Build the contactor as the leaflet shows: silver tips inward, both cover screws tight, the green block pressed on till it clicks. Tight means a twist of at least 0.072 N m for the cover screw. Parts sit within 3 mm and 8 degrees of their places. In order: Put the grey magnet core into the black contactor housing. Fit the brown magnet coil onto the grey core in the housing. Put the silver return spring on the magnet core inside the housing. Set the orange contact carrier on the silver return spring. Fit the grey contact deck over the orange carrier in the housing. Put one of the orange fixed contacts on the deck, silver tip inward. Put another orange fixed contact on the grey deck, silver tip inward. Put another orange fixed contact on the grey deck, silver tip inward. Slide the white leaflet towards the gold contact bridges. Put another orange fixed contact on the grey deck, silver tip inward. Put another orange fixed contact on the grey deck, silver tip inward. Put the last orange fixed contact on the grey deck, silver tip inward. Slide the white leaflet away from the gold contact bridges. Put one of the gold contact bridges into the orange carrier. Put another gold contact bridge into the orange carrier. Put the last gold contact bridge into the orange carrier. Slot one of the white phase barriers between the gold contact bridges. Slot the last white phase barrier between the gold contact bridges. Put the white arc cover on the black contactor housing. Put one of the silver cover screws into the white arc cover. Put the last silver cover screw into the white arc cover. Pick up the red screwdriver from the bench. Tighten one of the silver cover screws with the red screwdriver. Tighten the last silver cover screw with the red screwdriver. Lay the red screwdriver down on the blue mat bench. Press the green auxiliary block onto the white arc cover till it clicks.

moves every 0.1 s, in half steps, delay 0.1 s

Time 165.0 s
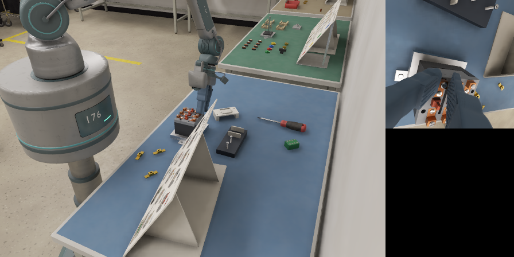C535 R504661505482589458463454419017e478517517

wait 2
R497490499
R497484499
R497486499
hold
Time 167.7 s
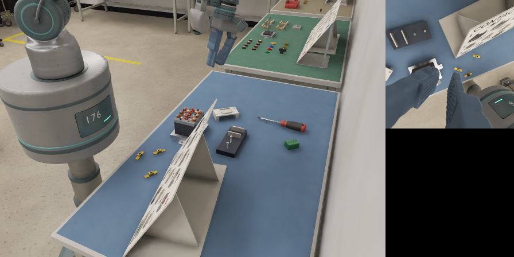C535 R512600477476596486416472454017e455477484

R497530452505566480500
R486554510504562482500
R478572557501554484500
R473580590499546486500
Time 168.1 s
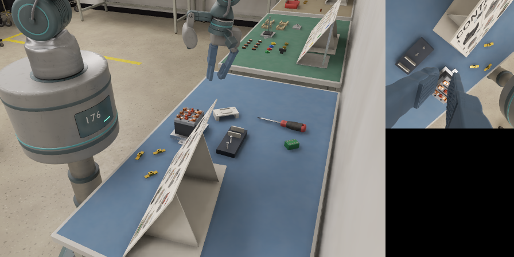C535 R511609472485599499401485495017e454476475

R472578602500538486500
R472576604499536488500
R472574603500534488500
R474578599499534488500
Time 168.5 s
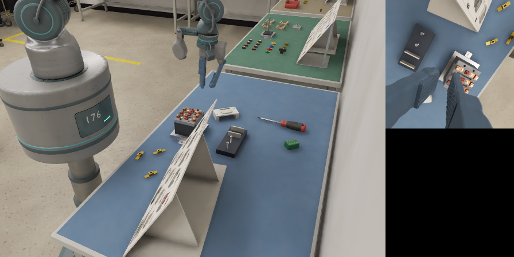C535 R507623489493600500402493520017e459480485

R474584592499532490500
R479598568500522494500
R486604540500510496500
R493590514
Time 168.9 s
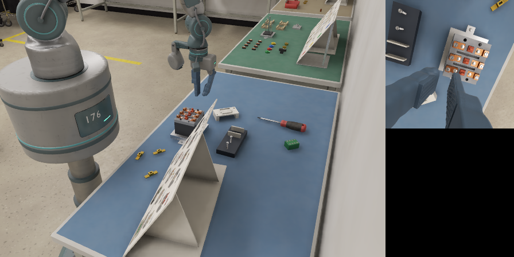C535 R502644508499600499409500542017e466489498

R495562504502500499500
R497530499
R496510500
hold
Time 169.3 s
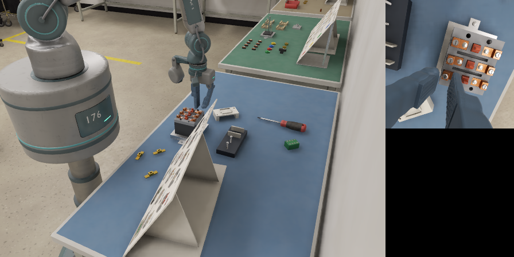C535 R502656509500600499409500542017e474500502

hold
hold
R506498517502500499500
R513500532
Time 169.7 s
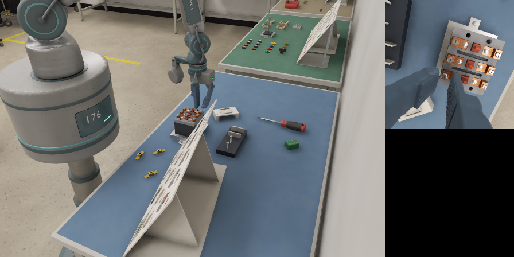C535 R502656509500600500409500542017e474500502

R510512531
R505522515500498500500
R499522503
R499514498
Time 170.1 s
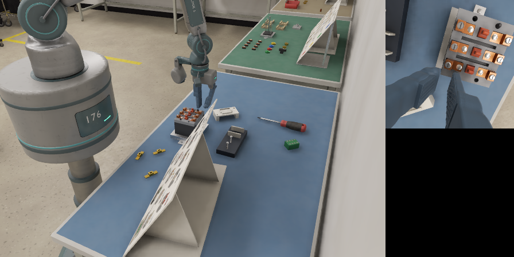C535 R504659514500600500409500542017e475504505

R497508497
R495504498
R495504498
R495506498
R495498498
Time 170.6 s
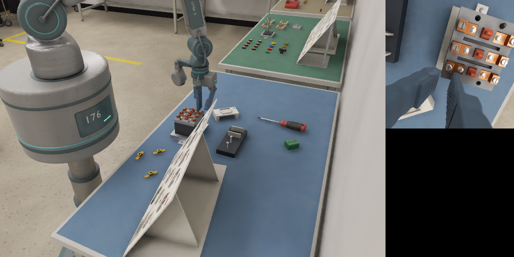C535 R504661514500600500409500542017e476505505

R495486498
R497474497
R495466494
R489476481
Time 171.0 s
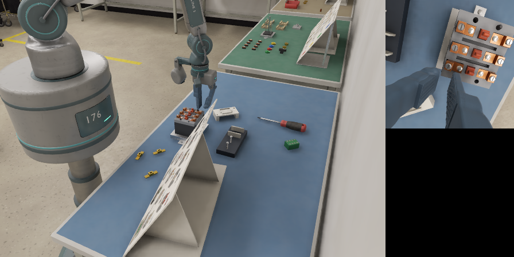C535 R504658514500600500409500542017e475504505

R484488470
R487496475
hold
hold
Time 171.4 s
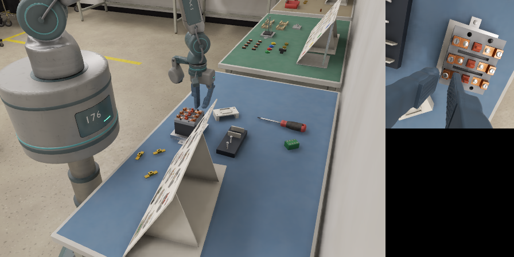C535 R502656509500600500409500542017e474500502

hold
hold
R505498515
R511502530
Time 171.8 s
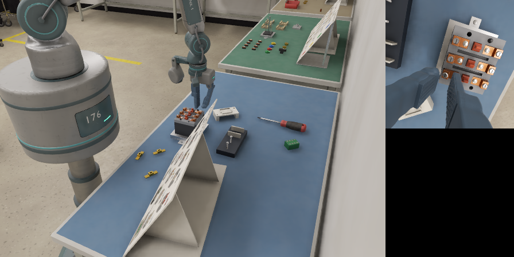C535 R502656510500600500409500542017e474500502

R509514529
R502522514
R499522503
R499514498501502497500
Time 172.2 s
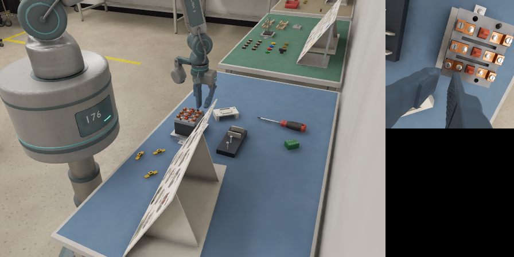C535 R504659514500600500409500542017e475504505

R497508497
R497504497
R495506498
hold
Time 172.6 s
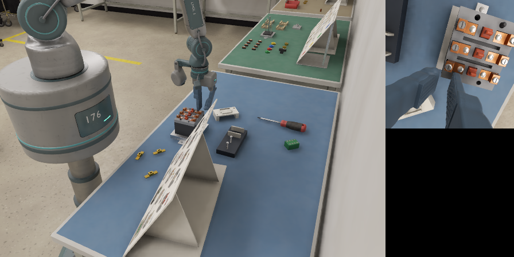C535 R504661514501600500409501542017e476505505

R495498498
R495488498
R494474496
R495466494500500500500
R489476481
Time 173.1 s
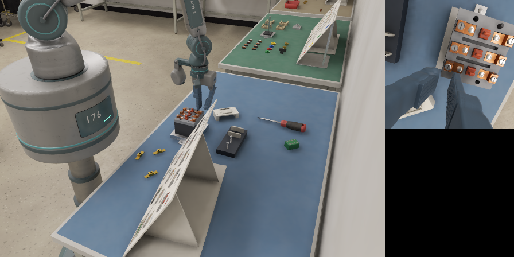C535 R504659514501600500409501542017e475504505

R485488472
R486496475
hold
hold
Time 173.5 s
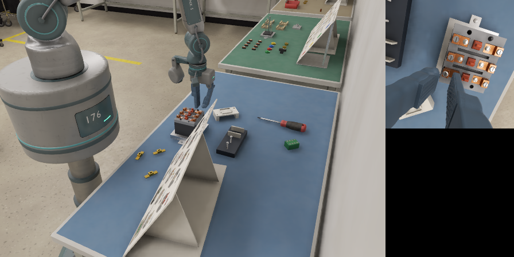C535 R502656510501600500409500542017e474500502

hold
hold
R505498515
R512502530498500501500
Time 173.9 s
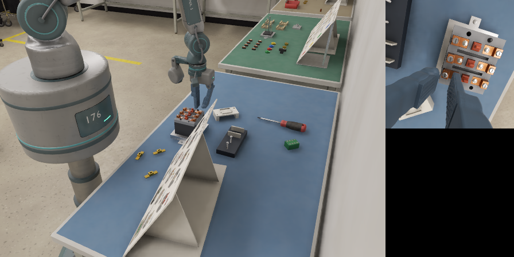C535 R502656510500600500409500542017e474500502

R511512528
R504522514
R498520501
R496514497
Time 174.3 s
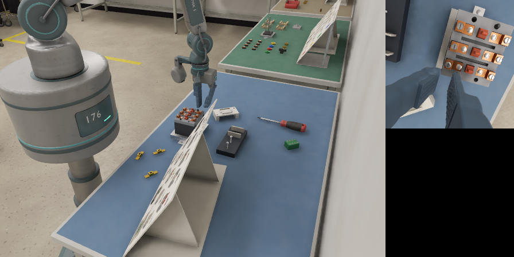C535 R504658514500600499409500542017e475504505

R496508497
R497506499
R497506499
hold
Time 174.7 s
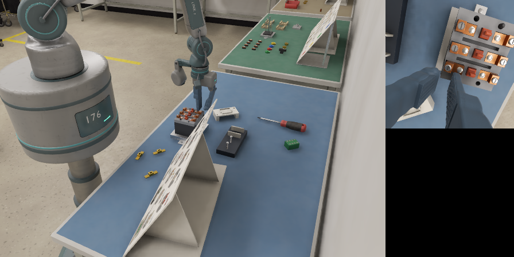C535 R504661514500600499409500542017e476506506

R497498499
R497486499
R496474497
R493466494
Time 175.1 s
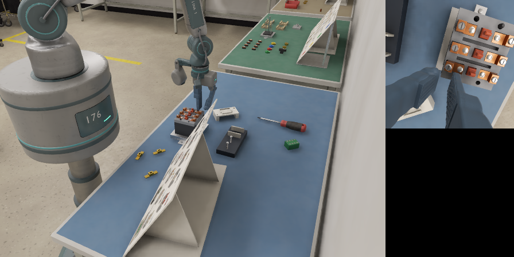C535 R504659514500600499409500542017e476505506

R487476482
R484488470
R486496475
hold
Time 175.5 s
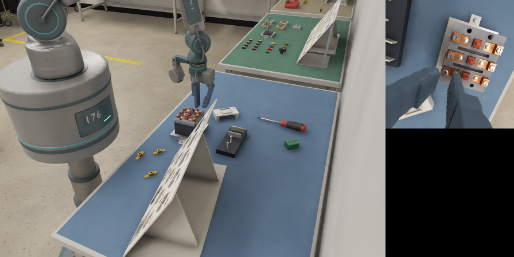C535 R502656510500600500409500542017e474501503

R497498499
hold
hold
R505498515
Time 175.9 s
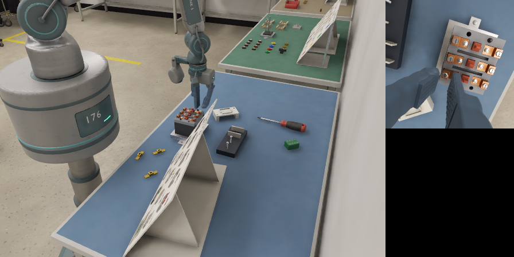C535 R502656510500600499409500542017e474501502

R512502530502498499500
R509512529
R503522512
R498522501
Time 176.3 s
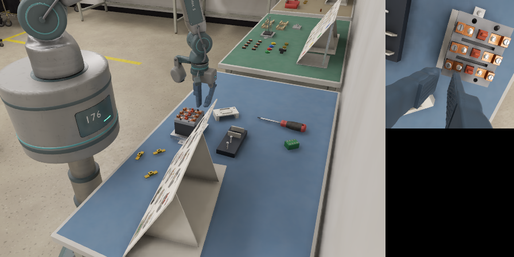C535 R504658514500600500409500541017e474502505

R499514498
R497508499
R497504499
R497506497
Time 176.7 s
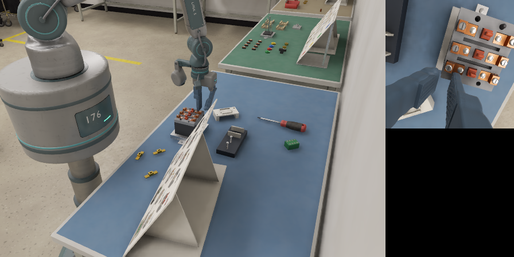C535 R504661514500600500409500541017e476505505

hold
R495498498
R495486498
R495474498500500500500
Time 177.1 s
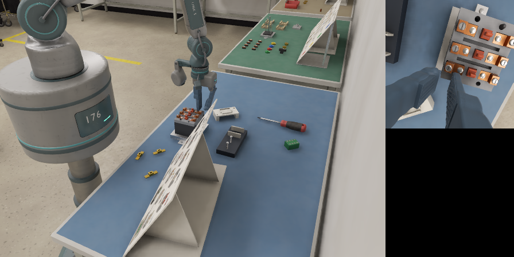C535 R504661514500600500409500542017e476505505

R496468495
R489476481
R484488470
R487496475
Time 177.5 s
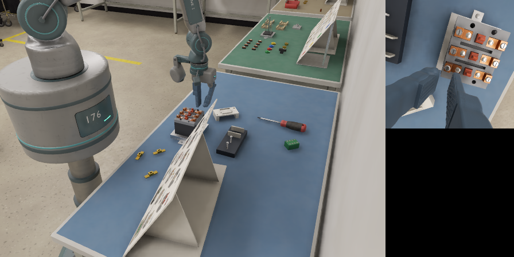C535 R503656512500600500409500541017e474501504

hold
hold
hold
hold
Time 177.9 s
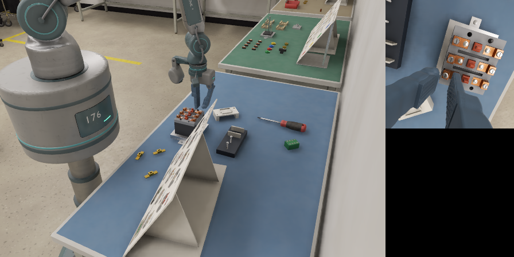C535 R502656509500600500409500542017e474501502

R490504492500500500515
R485512487
R485518487
R492518493
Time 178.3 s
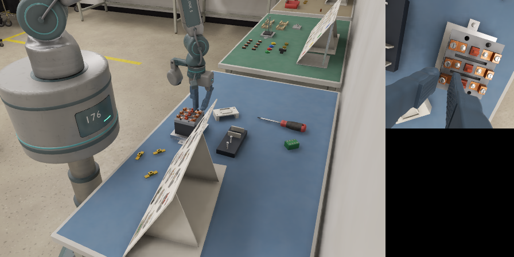C535 R501657508500600500409500542017e475501501

R496514495
R497508499
R497504499
R497502499
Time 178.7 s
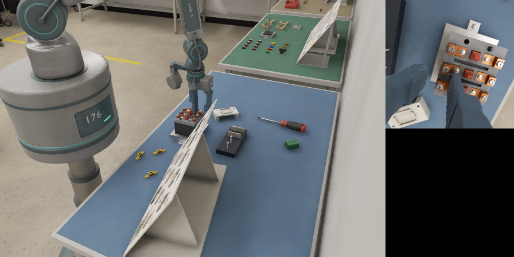C535 R500661507500600500409500542032e476504501

hold
hold
R499502498
R501502497
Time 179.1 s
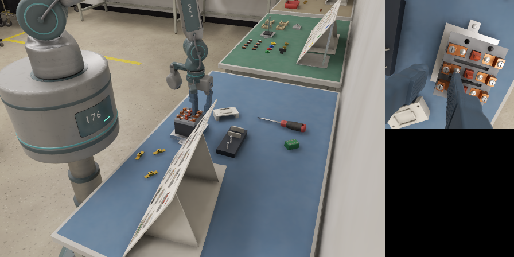C535 R500661507500600500409500542032e477504501

R503502497
hold
R499496498
hold
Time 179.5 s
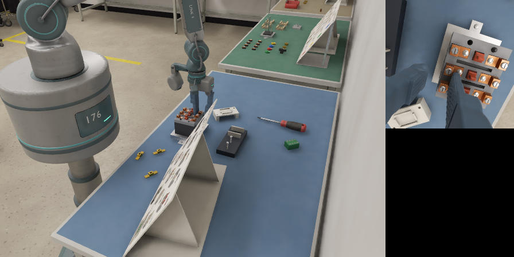C535 R501661507500600500409500542032e477505501

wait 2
R496496500
R494492501
R494482501
R496468500
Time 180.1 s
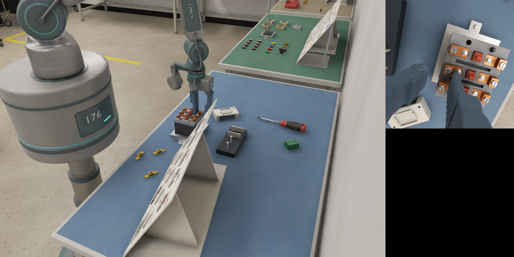C535 R501661507500600500409500542032e477504501

R496454500
R496446495500500500518
R485446472502498504500
R473448442504498509500
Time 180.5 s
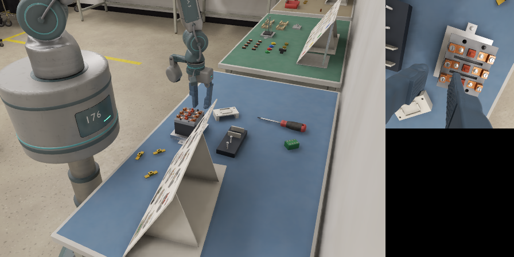C535 R500652506500600500409500541032e472498500

R464444415506496513500
R459440402504496514500
R456436399505496515500
R459436398504496515500
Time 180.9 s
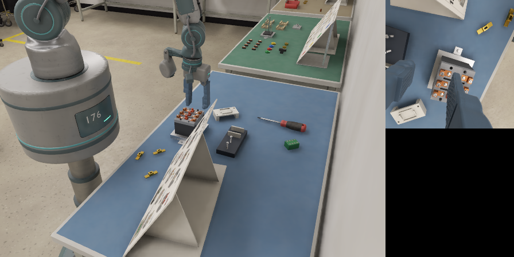C535 R493641489492600504408491539050e467488487

R465434396504496516500
R469434394504496516500
R475434391503494518500
R482436391503494518500
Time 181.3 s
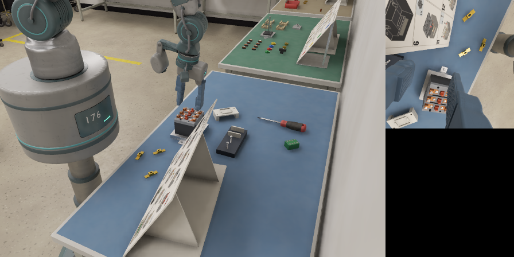C535 R487627469481598509409479535050e458479471

R492436390502494516500
R499436389502496516500
R508436388502496518500
R514438389502496518500
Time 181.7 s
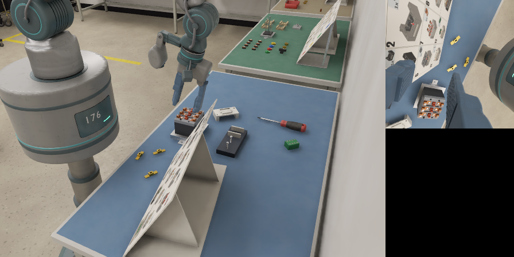C535 R486615447470595512411468531050e452477459

R520440389502494516500
R524440390503494516500
R527442392503496516500
R527452395501496516500
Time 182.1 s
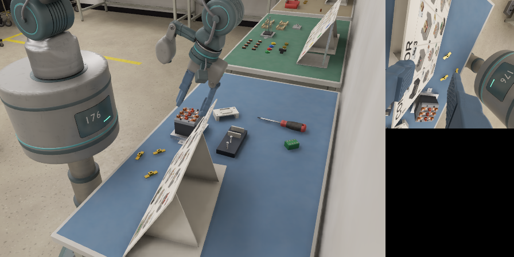C535 R490602425460590514414457527050e452480449

R521496414500496513500
R515542439500496508500
R505564469499498504500
R503554489
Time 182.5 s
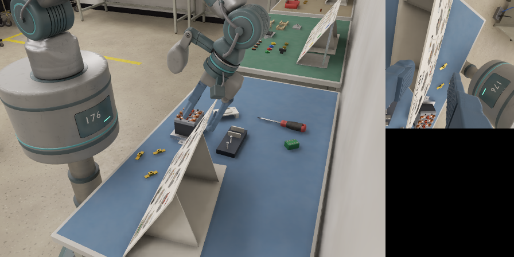C535 R495604409453587515417450524050e458490440

R498530501
hold
hold
hold
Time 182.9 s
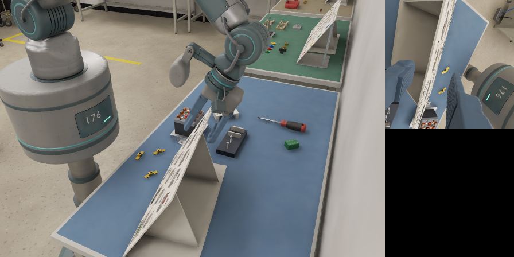C535 R495610409452587514417450524050e461494438

hold
hold
hold
R499498502
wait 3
R499518502
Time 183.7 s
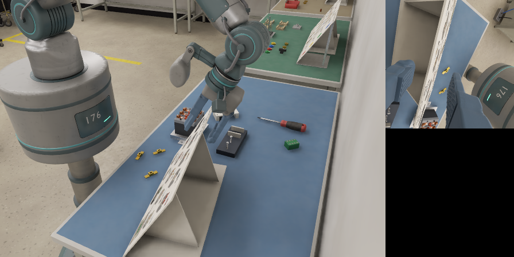C535 R495610409452587514417450524050e462494438

R499540502
R498556501
R500556500
R498546501500500500500
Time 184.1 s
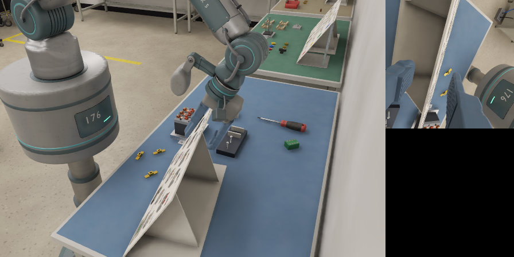C535 R495617409452587514417450524050e464498436

R498534501
R498524501
R498520501
hold
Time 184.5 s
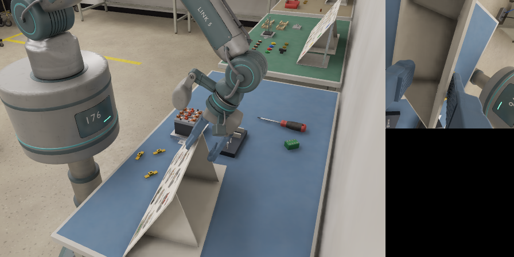C535 R495625409452586514417450524050e467503435

hold
hold
R499500502500500500460
R499500502500500500460
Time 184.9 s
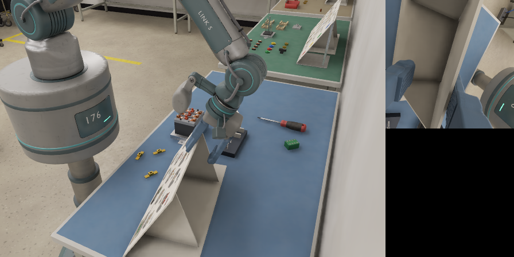C535 R495627409452587514417450524050e467504434

R499498502500500500460
R498498501500500500460
R498498501500500500471
hold
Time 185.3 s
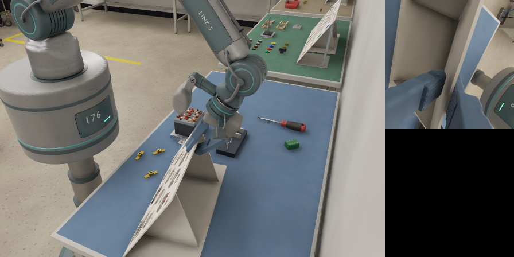C535 R495627409452586514417450524008e468504434

hold
hold
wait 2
R502486499
R508478498
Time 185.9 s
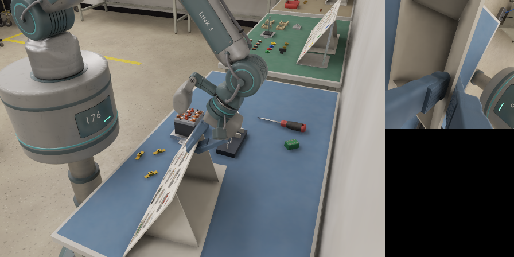C535 R495627409451586514417449524002e468504434

R527476494
R545484489
R562492484
R565496481
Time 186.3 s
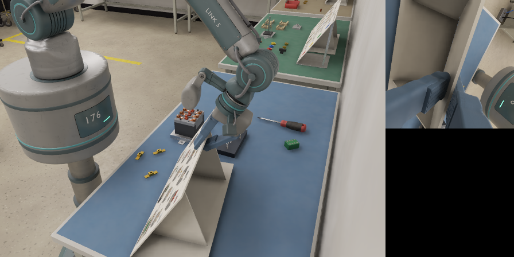C535 R500624407452586514417450524002e469506435

R566496483
R564496483
R564496483
R563498482
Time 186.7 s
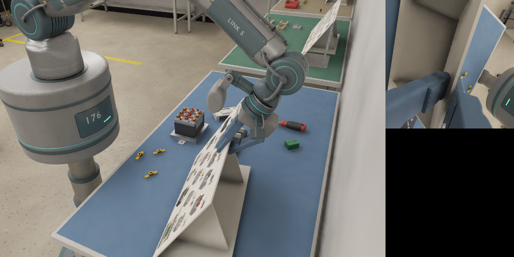C535 R516623403452586515417449524002e475517433

R557500481
R546502487
R527508492
R512512499
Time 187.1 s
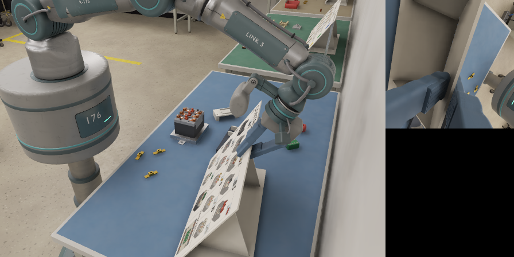C535 R528624399452586514417450524002e480532432

R502512499
R498508501
hold
R496500501498500501500
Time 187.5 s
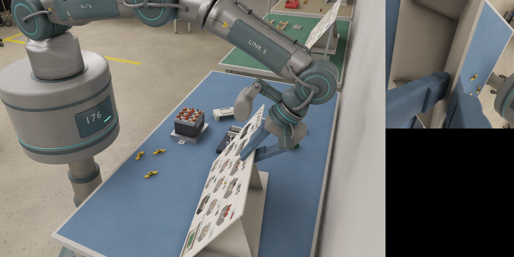C535 R529627399452587514417450524002e481538432

hold
hold
R496498501498500499540
R496496501498500499540
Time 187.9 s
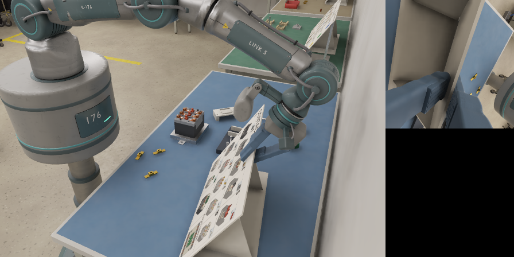C535 R529627399452586515417450524002e481538432

R496496501498500501540
R497496503500500500540
hold
hold
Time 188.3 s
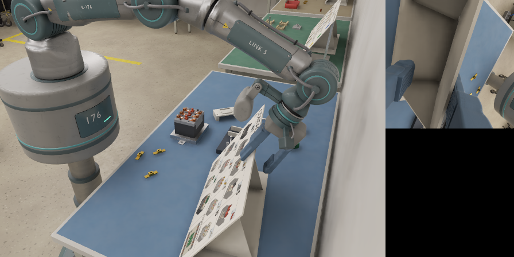C535 R529627399451586514417449524050e481538432

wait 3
R494498502
hold
R494496502
hold
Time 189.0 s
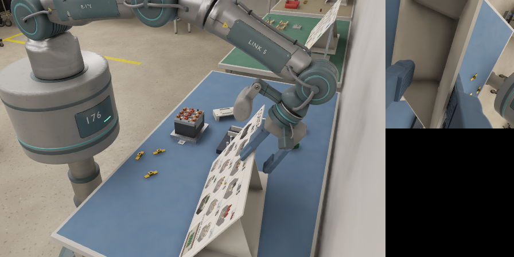C535 R529627399452586514417450524050e481538432

hold
hold
R496470501
R496440501
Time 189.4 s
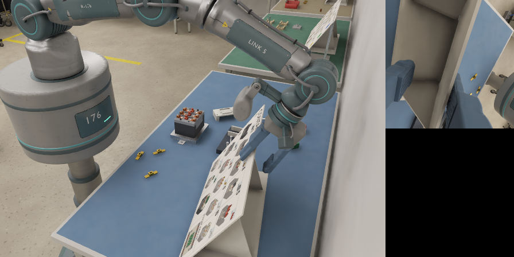C535 R529627399452586514417450524050e481537432

R492402500
R482390501
R443420498
R403470495
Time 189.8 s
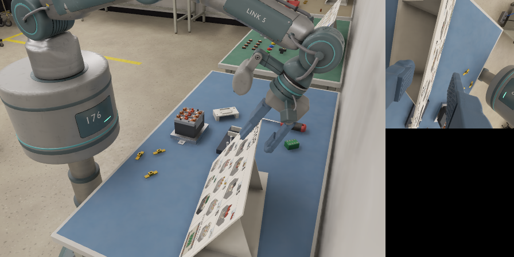C535 R527608399452587514417450524050e478526433

R377506494
R377518492
R394520496
R422516498
